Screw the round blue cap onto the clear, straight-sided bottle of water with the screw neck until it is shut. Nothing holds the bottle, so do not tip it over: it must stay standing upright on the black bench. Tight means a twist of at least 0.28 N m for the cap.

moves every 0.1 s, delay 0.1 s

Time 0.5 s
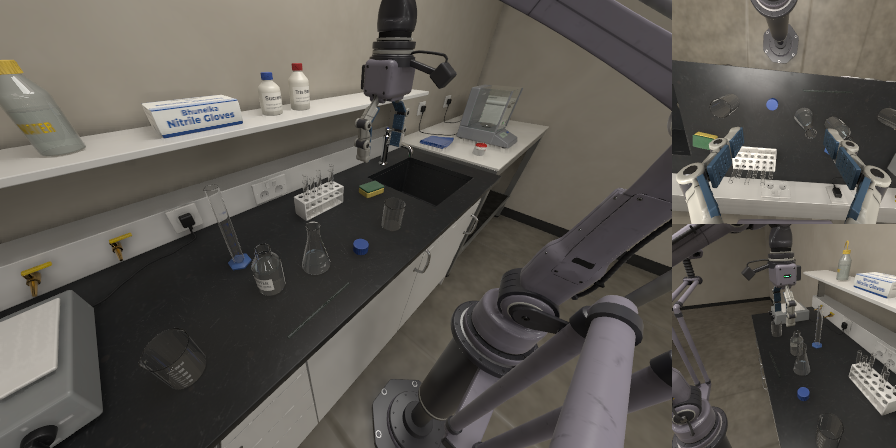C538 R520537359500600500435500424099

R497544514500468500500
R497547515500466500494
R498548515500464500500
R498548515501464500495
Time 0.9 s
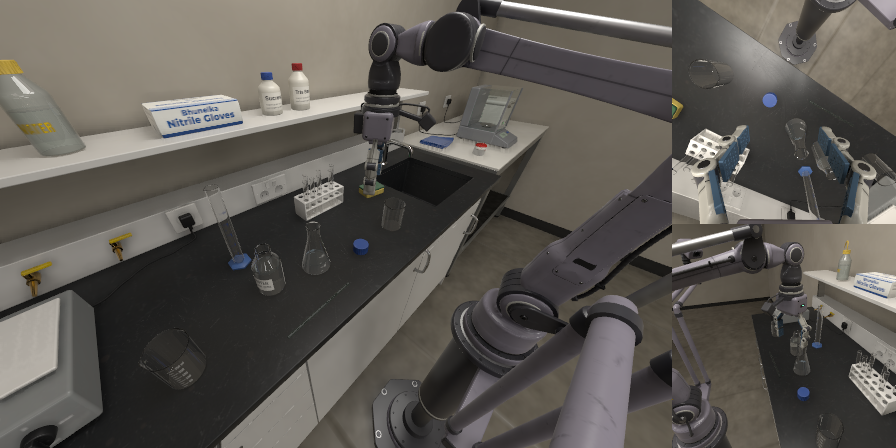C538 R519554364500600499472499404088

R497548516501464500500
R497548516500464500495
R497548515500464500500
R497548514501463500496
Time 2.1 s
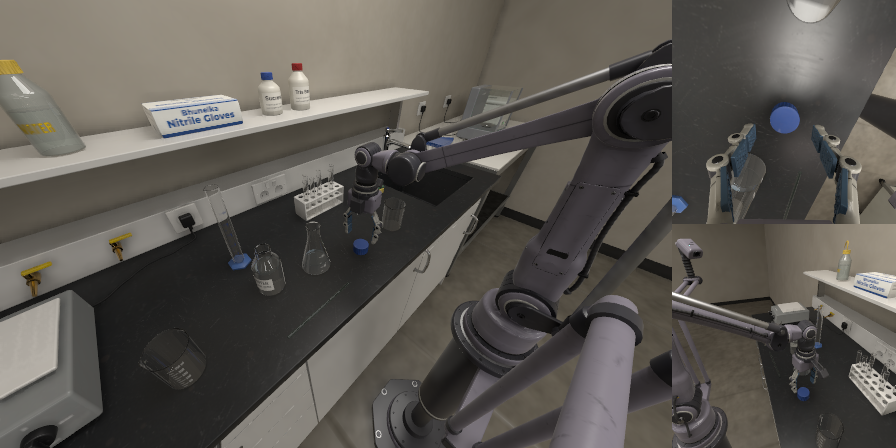C538 R517603377500600500583500444076

R500500500500501500495
hold
R500500500500500500500
hold
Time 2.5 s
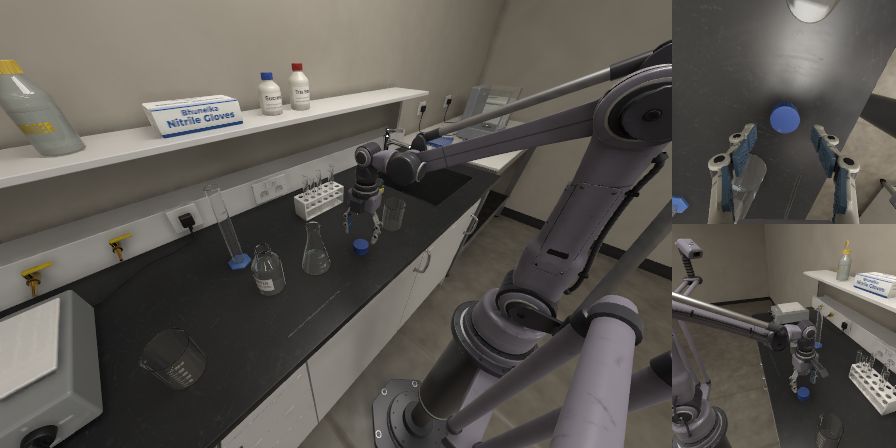C538 R517603377500600500583500444071

hold
R500507501
R501515501
R501521501
R501523500
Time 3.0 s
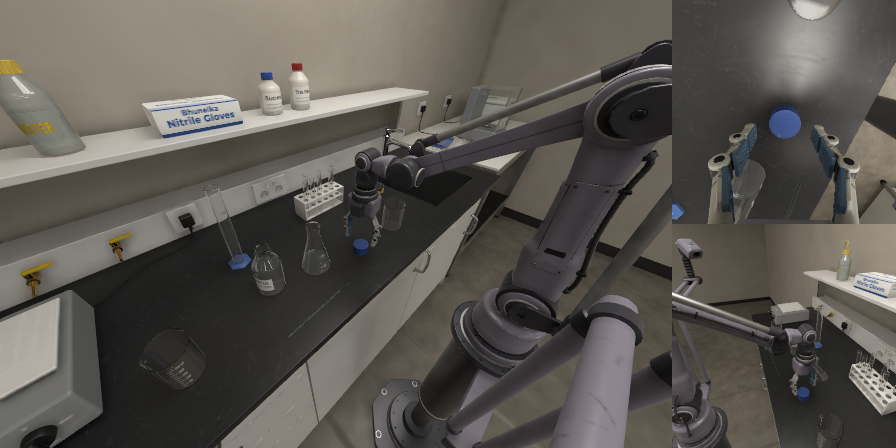C538 R517608377500600500583500444071

R501519500
R500513500500500500460
R500507500500500500460
R500502500500500500460
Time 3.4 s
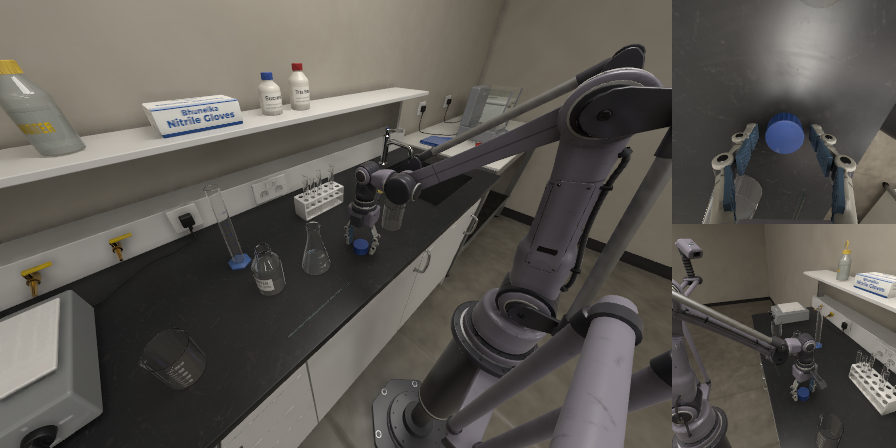C538 R517615377500600500583500444058

R500500500500500500460
R500499500500500500490
R500492500500499500490
R500483500500497500490
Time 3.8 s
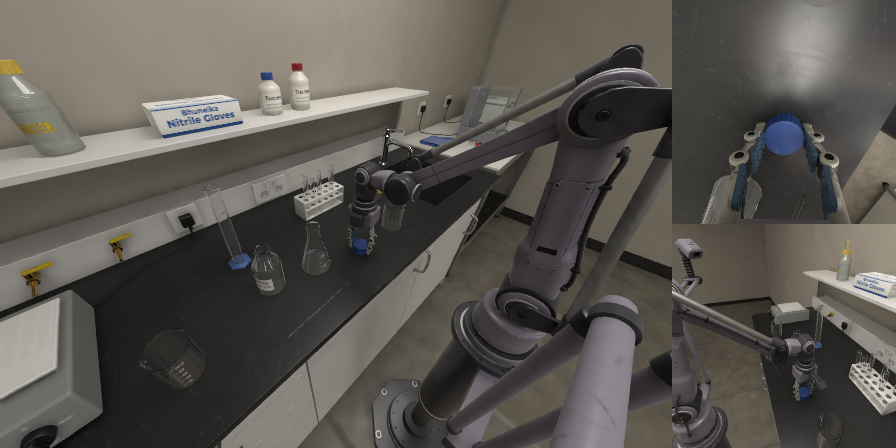C538 R517615377500600500583500444044

R499474499500490500500
R497467499500482500500
R493465497500479500500
R490468495500480500500
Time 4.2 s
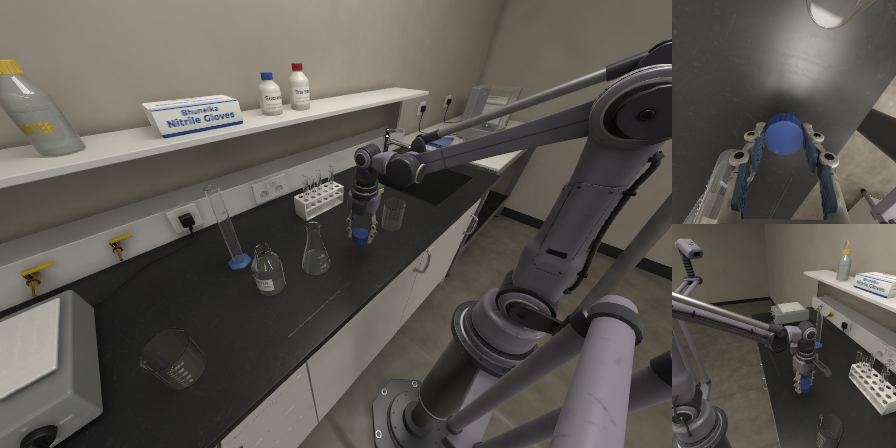C538 R516602377500600500592500461044

R491477495500485500500
R494485496500490500500
R497492498500495500500
hold
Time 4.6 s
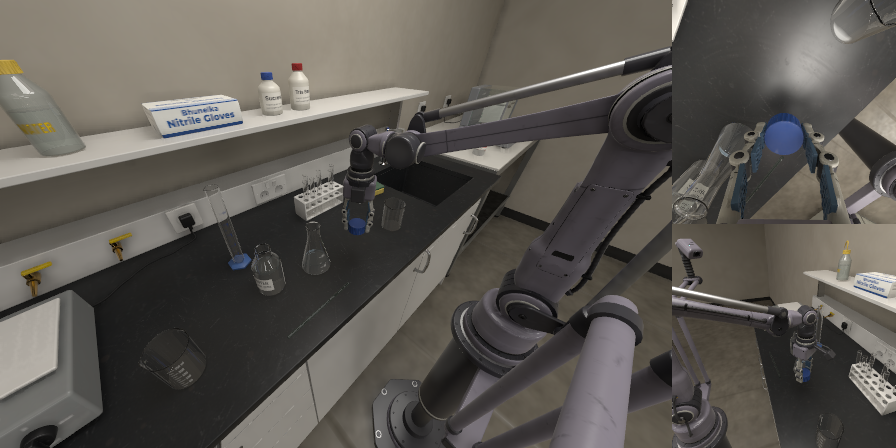C538 R513593375500600500598500480044

hold
hold
R497492495500497500500
R494483490500493500500
R492472484500488500500
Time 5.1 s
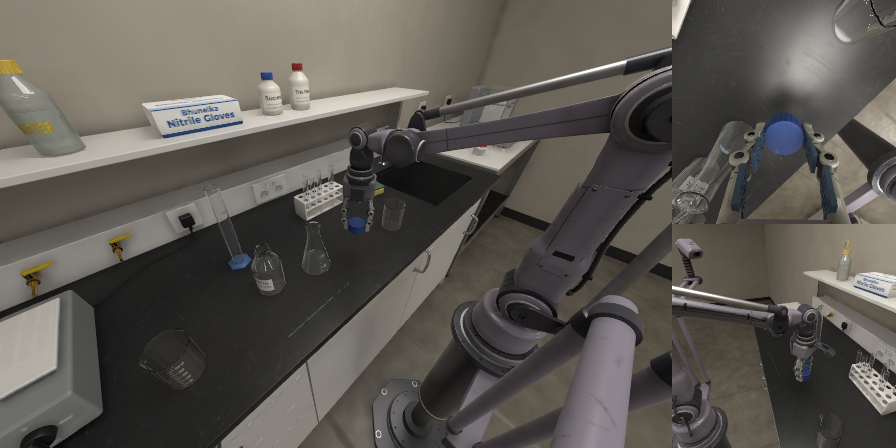C538 R512591374500600500598500482044

R489465479499484500500
R486464472499482500500
R482468466500481500500
R476480461500480500500
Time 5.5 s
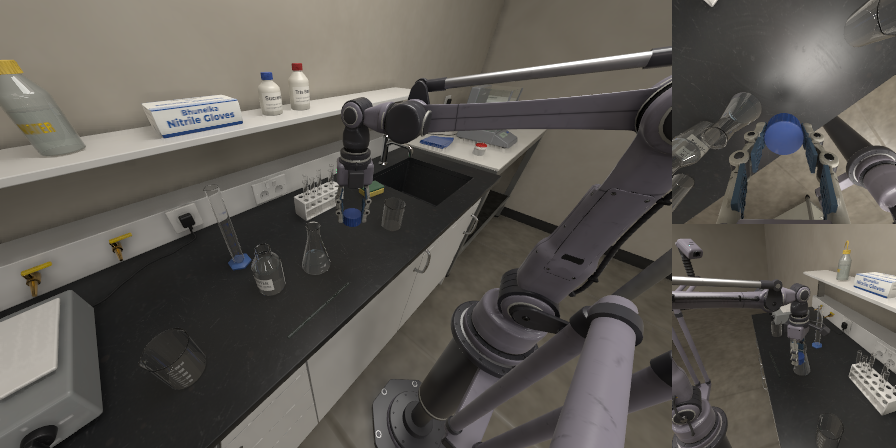C538 R507577365500600500600500505044

R469493460499480500500
R461499466499480500500
R454500474500481501500
R451500479500482501500
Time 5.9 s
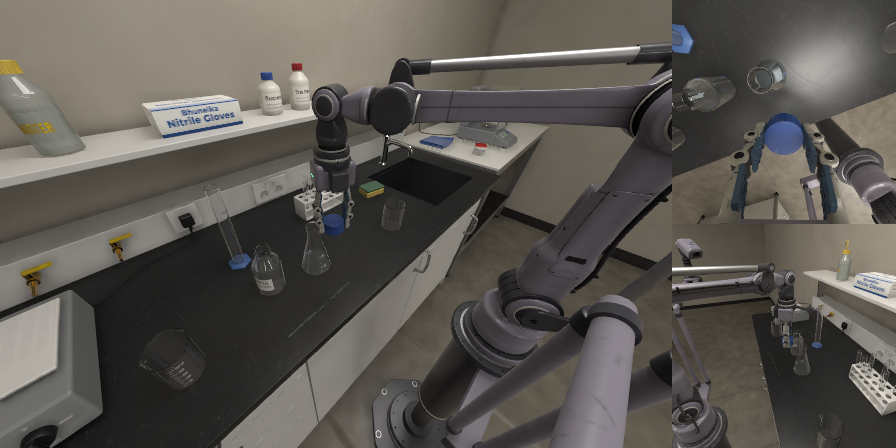C538 R494572348501600500594499535044

R451500480499482500500
R454503482499482500500
R460507484500484501500
R472510489500488501500
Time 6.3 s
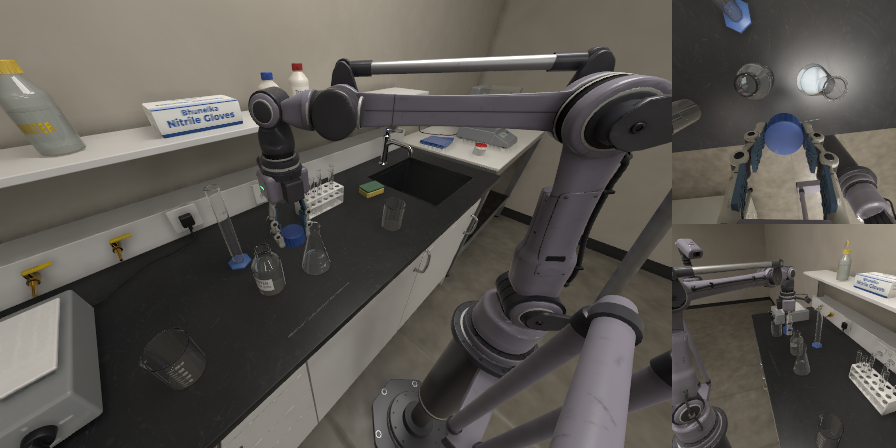C538 R473573339501600500581499559044

R484511494500492501500
R493507498
hold
hold
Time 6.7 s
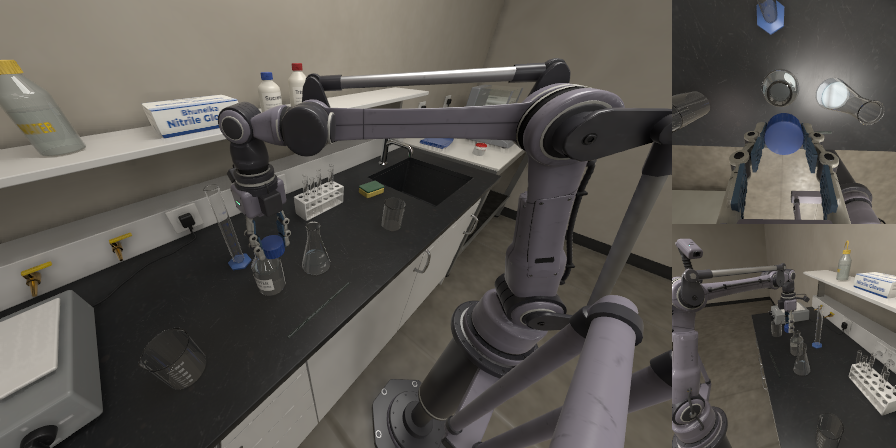C538 R465576336500600500572500569044

hold
R497501502503500503500
R494502504507500507500
R492504505509500509500
R490506505509500509500
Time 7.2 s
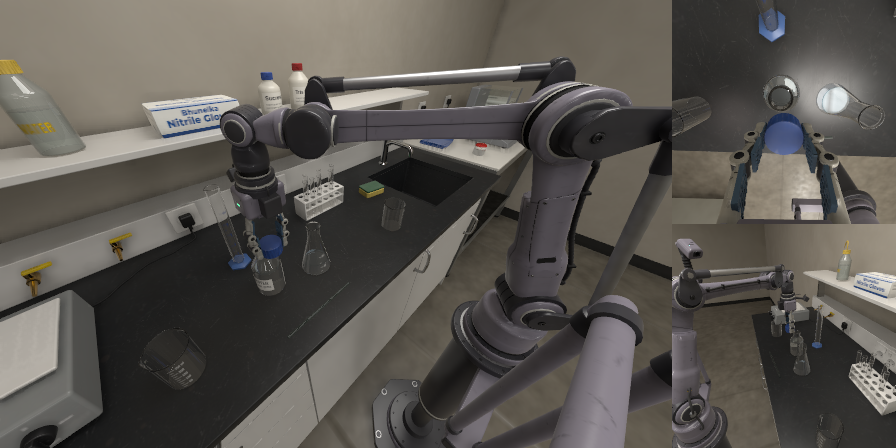C538 R463577337495600505572500569044

R491506505509500508500
R492506505508500508500
R493506505505500505500
R494504506
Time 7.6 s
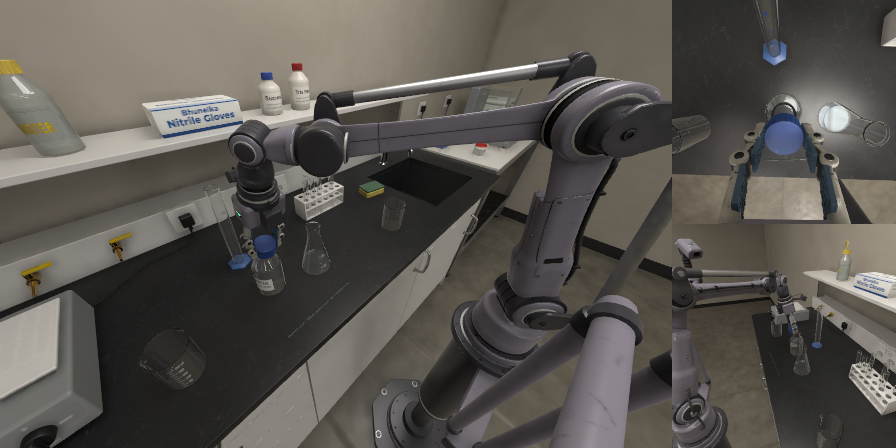C538 R459580339482597518572500569044

R494502507
R495501505
R497502502
R500504501
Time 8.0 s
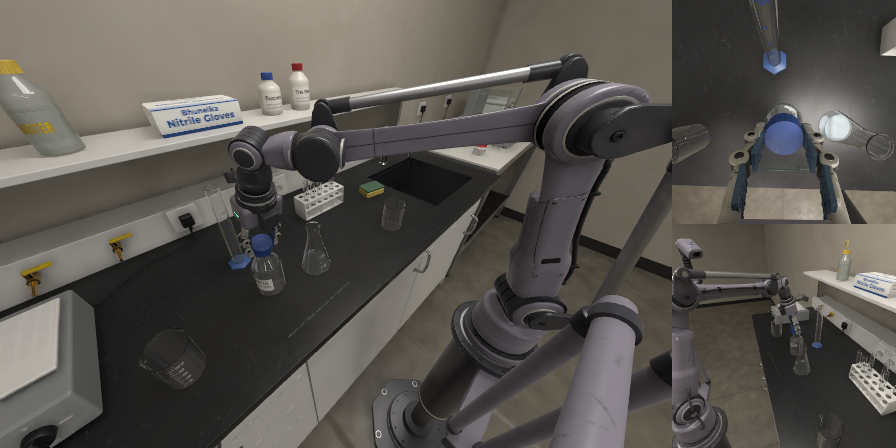C538 R456581341481596520572500569044

R500504501497500497500
R499503501493500493500
R498502501490500490500
R498502501488500489500
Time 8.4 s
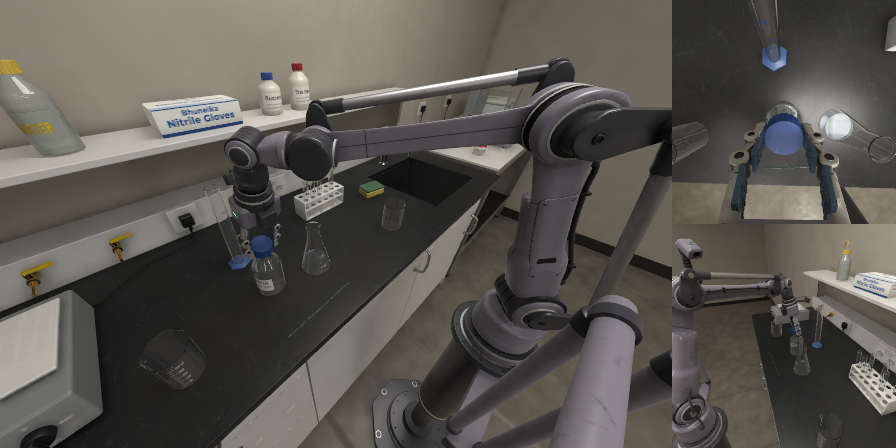C538 R456583342486598515572500569044

R499502501490500491500
R500502501494500494500
R500501500497500497500
hold
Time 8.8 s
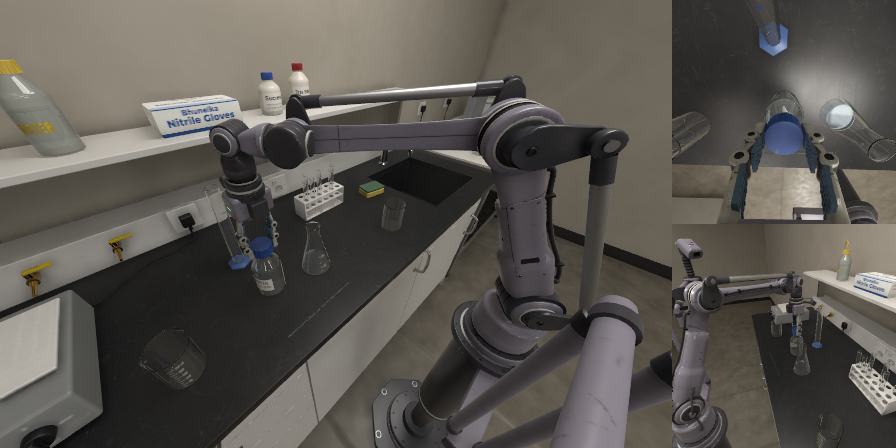C538 R456583342498600502572500569044

hold
R500503500
R500506500
R500507500
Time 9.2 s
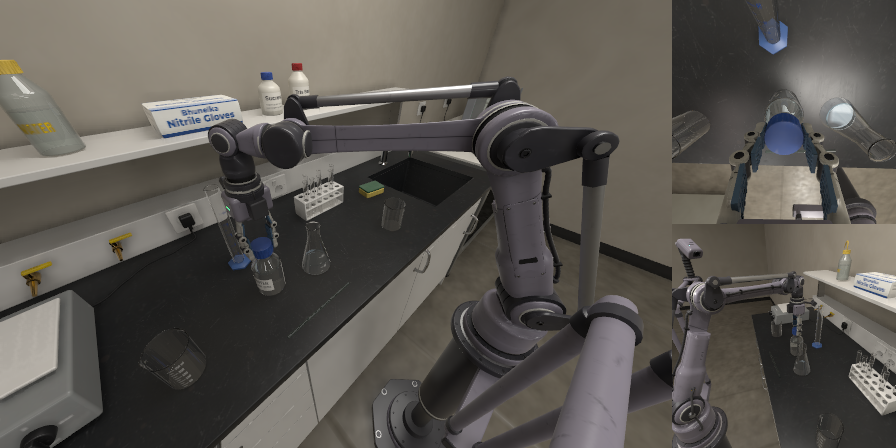C538 R456584342500600500572500569044

R500506500500502500500
R500504499500514500500
R500505499500528500500
R500505499500541500500
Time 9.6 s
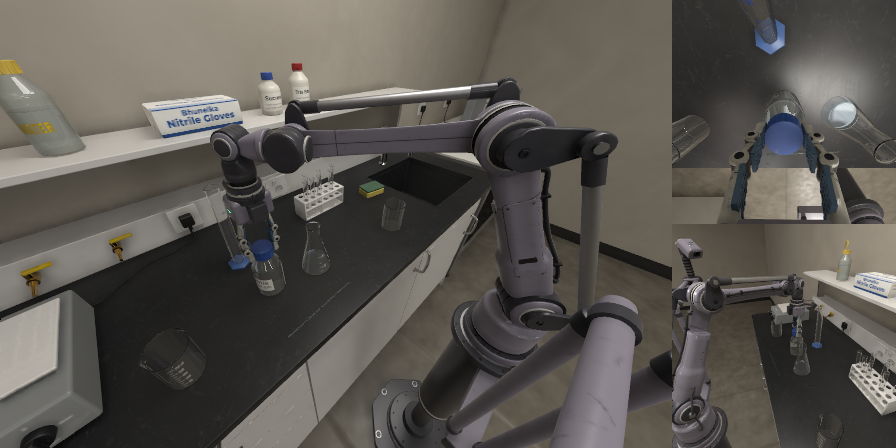C538 R456586342500600500578500562044

R500505499500550500500
R500505499500554500500
R500505499500555500500
R500505499500554500500
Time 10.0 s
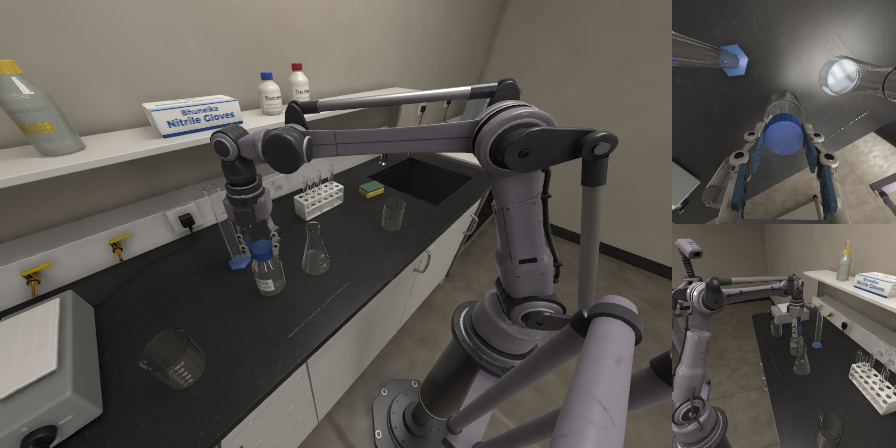C538 R456586342500600500600500497044

R499505498500554500500
R499505498500555500500
R499505499499555500500
R499505499499555501500
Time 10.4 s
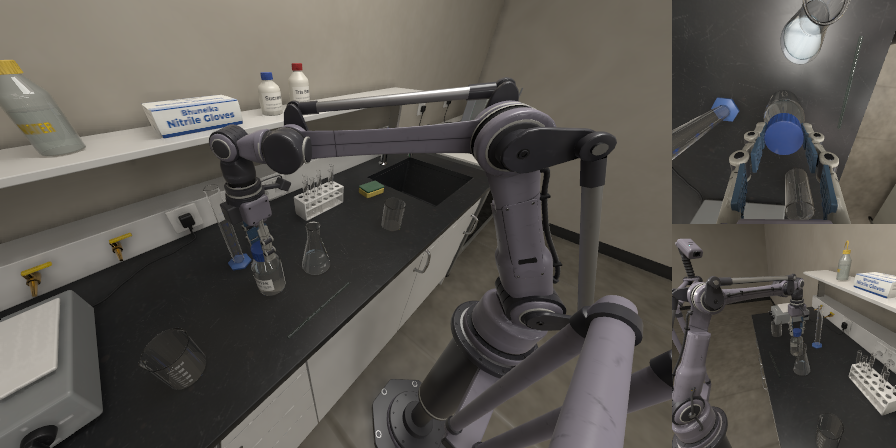C538 R456586342500600501566500425044

R499505499500555501500
R499505498500555500500
R499505499500555501500
R499505499500555501500
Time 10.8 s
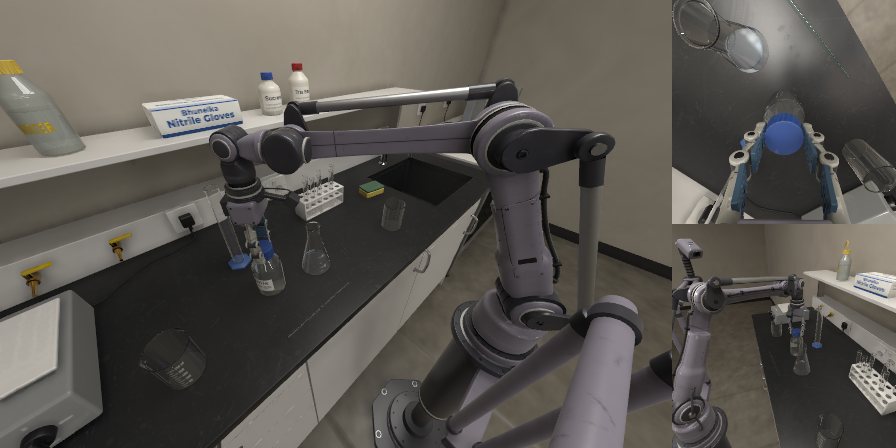C538 R456586342500600500489500401044

R499505499500555501500
R499505499500555501500
R498505499500554501500
R498505500500554500500
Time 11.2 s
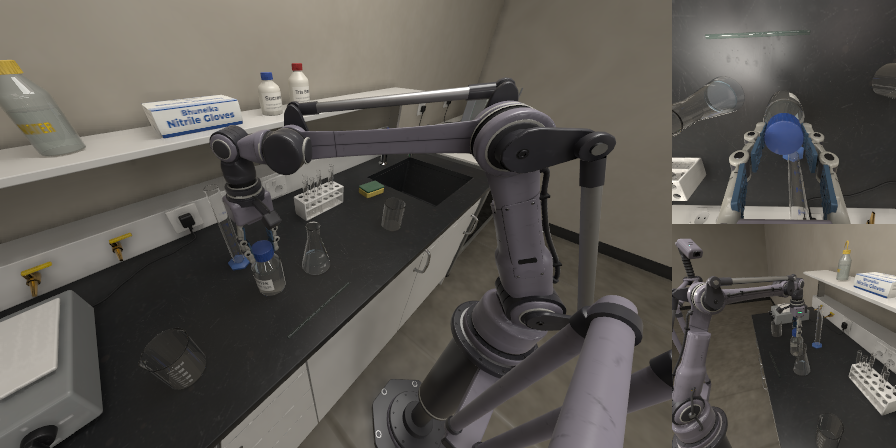C538 R456586342500600500420500441044

R499505500500555501500
R499505500500555501500
R499505500500555501500
R499505500501555500500
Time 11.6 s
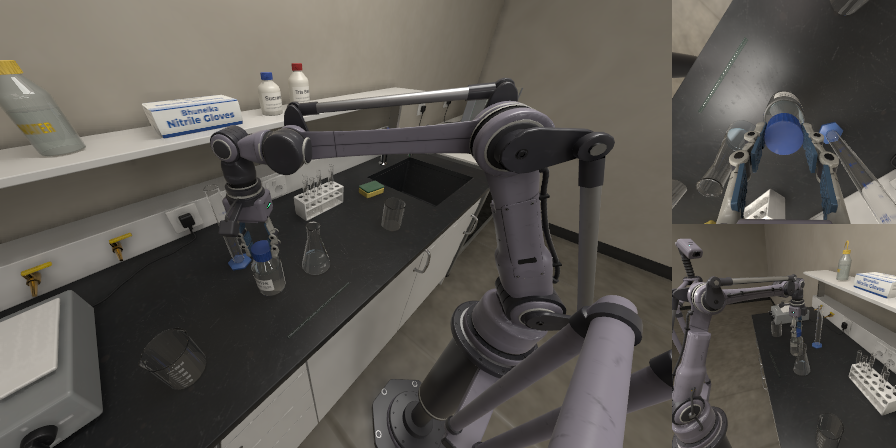C538 R456586342500600500402500518044

R499505500501555500500
R499505500501555500500
R500505500500553500500
R500505500500546500500
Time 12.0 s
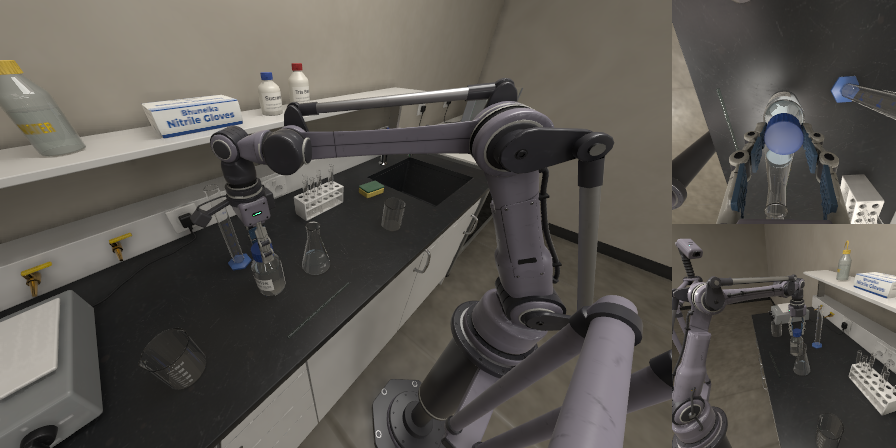C538 R456586342500600500447500585044

R499505500501535500500
R499505499501520500500
hold
R499505500500502500500
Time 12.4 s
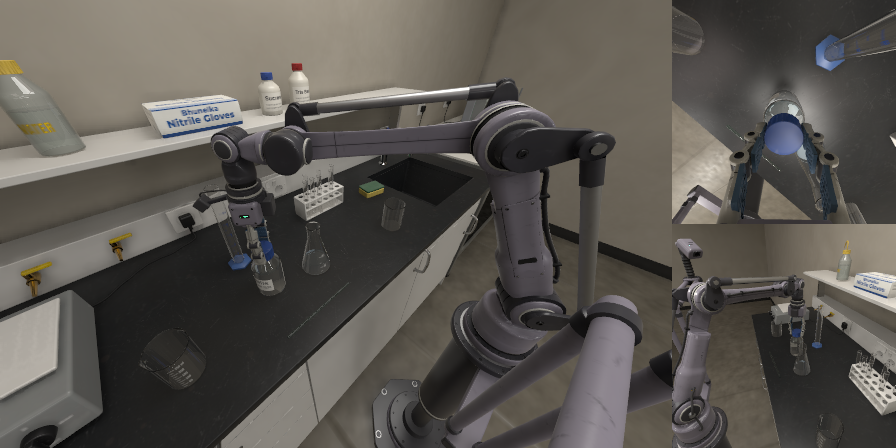C538 R456586342500600500494500600044

hold
R499504500
R499502500
R499500500500500500514
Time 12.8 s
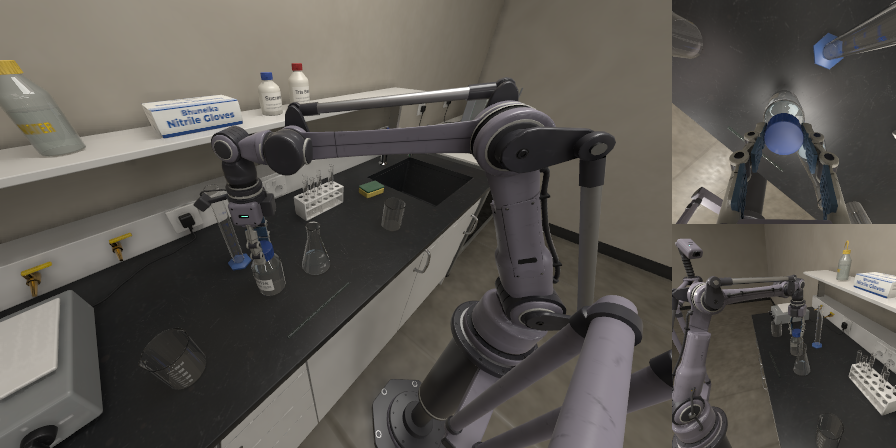C538 R456586342500600500498500600044

hold
hold
hold
R500500500501497500500
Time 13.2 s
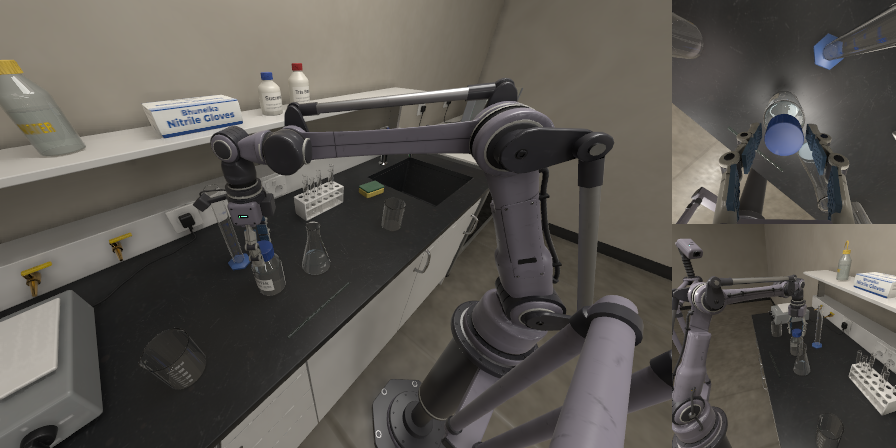C538 R455586342500600500498500600059

R500500500500480500500
R500500499500461500500
R500499500500454500500
R500500500500452500500
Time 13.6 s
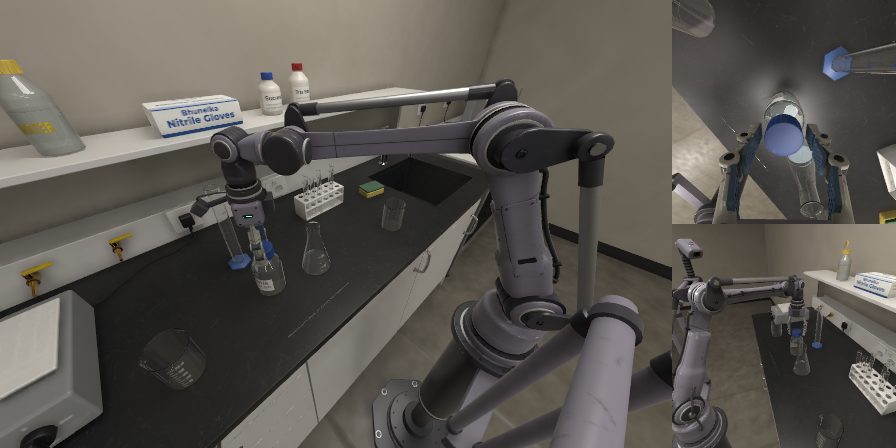C538 R455586342500600500468500595059

R500500500500452499500
R500500500500452499500
R500500500500452500500
R500500500500453500500
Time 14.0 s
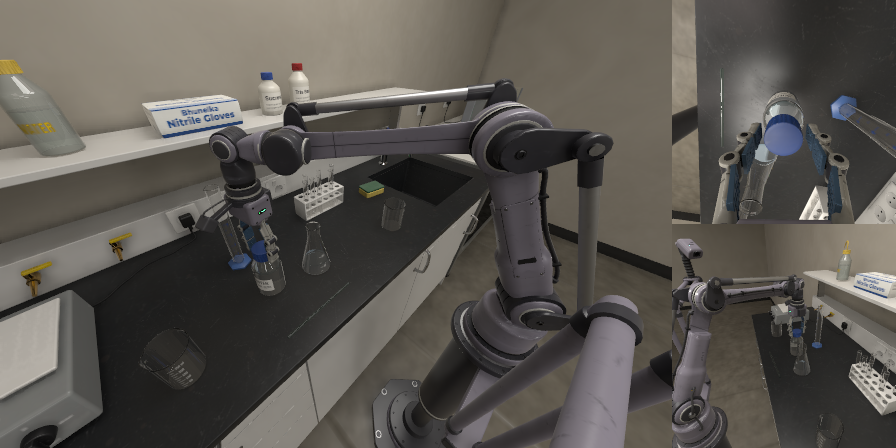C538 R455586342500600500413500549059

R500500500500453500500
R500500500500452500500
R500500500500452500500
R500500500500452500500
